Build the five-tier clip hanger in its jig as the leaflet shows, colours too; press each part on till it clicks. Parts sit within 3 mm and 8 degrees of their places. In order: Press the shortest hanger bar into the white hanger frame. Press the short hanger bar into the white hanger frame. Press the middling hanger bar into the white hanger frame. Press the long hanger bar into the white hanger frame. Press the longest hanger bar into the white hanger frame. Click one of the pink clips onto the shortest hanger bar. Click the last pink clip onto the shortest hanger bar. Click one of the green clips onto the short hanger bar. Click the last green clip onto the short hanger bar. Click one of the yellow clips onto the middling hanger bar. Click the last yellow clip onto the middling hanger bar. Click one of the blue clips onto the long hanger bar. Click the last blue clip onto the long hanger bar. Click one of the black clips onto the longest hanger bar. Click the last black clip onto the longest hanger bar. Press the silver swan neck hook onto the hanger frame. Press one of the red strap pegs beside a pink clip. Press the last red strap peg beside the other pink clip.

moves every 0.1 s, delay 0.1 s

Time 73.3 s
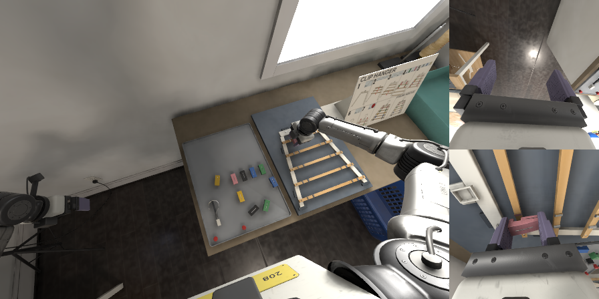C570 R588689335500600500533500406047e633604278 L372650250500600500595500532094e371602168 E482569

R499501499
hold
hold
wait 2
R499500499
R499501499
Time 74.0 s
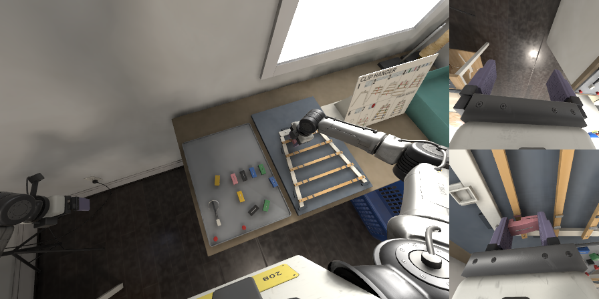C570 R588689334500600500533500406047e633605278 L372650250500600500595500532094e371602168 E482569

R499502499
R500504499
R500506499
R500507500
R500508500
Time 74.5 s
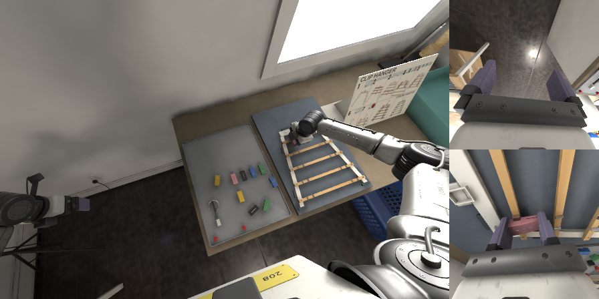C570 R587692334500600500533500406047e632606278 L372650250500600500595500532094e371602168 E482569

R500507500
R499508499
R500510499
R500512499
hold
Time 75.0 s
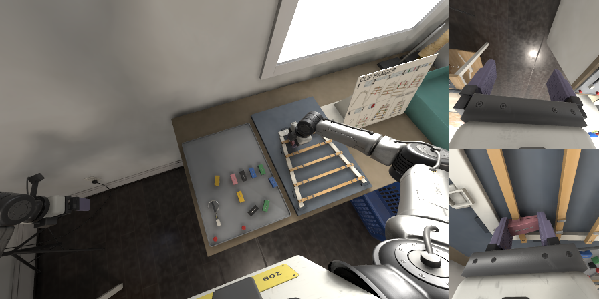C570 R588693334500600501533501406047e632606278 L372650250500600500595500532094e371602168 E482569

R499512499
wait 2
R499505499
R499500499
R499498499
hold
R499498499
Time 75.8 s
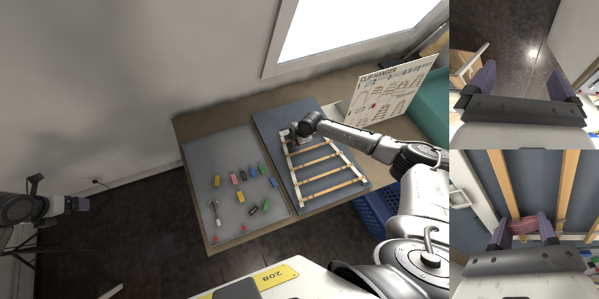C570 R588692334500600500533500406047e632606278 L372650250500600500595500532094e371602168 E482569

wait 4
R499500499500500500507
R499501499500500500510
R499501499500500500509
hold
hold
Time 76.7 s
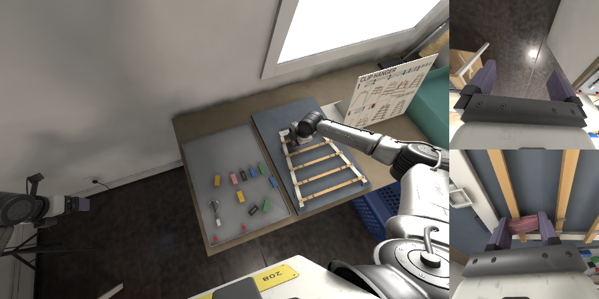C570 R587692334500600500533500406057e632606278 L372650250500600500595500532094e371602168 E482569

R501500501
hold
hold
hold
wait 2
R500492500
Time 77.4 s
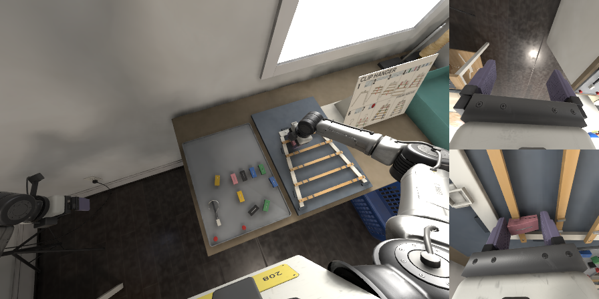C570 R588692334500600501533500406056e632606278 L372650250500600500595500532094e371602168 E482569

R499485499
R493482495
R483486489499500500504
R468491480
R456496473
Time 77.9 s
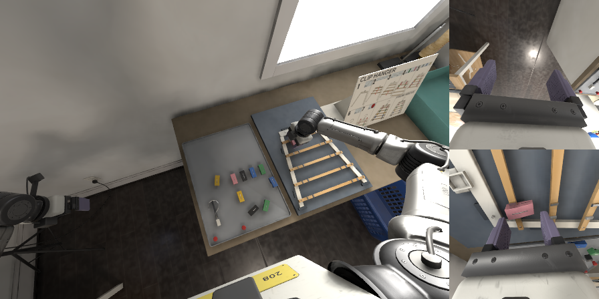C570 R578685328500600500533500406060e633604278 L372650250500600500595500532094e371602168 E482569

R448500468
R444502465
R443501464
R443501465
R443501465
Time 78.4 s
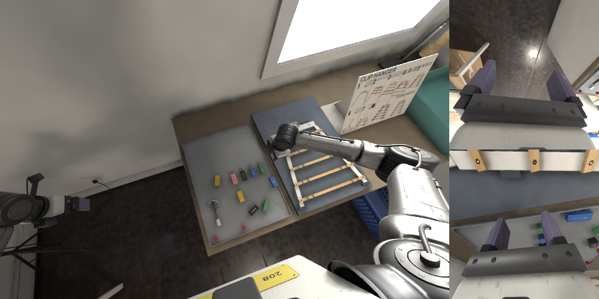C570 R553685312500600500533500406060e624615280 L372650250500600500595500532094e371602168 E482569

R443501465
R443501465500501500500
R444502465e459526506
R447503467
R453505471
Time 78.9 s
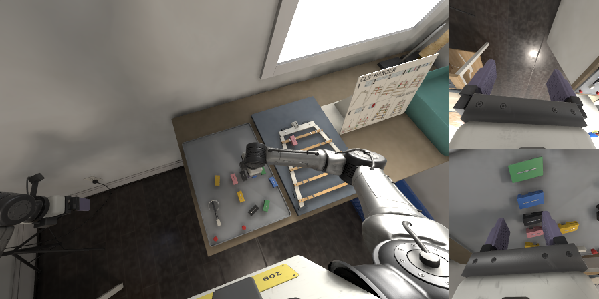C570 R521686292500600500532500405060e604629283 L372650250500600500595500532094e371602168 E482569

R464509478
R476512485
R489511492
R497509497
R500506500
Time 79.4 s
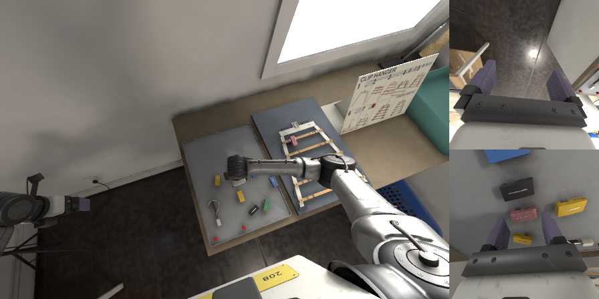C570 R512691286500600500532500405060e593635281 L372650250500600500595500532094e371602168 E482569

hold
hold
hold
R501505500500499500500
R501510500500498501500
R501513500
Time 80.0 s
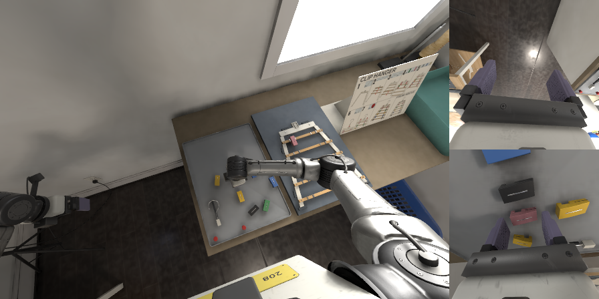C570 R513693286500600500533500406060e593636281 L372650250500600500595500532094e371602168 E482569

R501513500500499500487
R500510500
R499505500
R500502500
hold
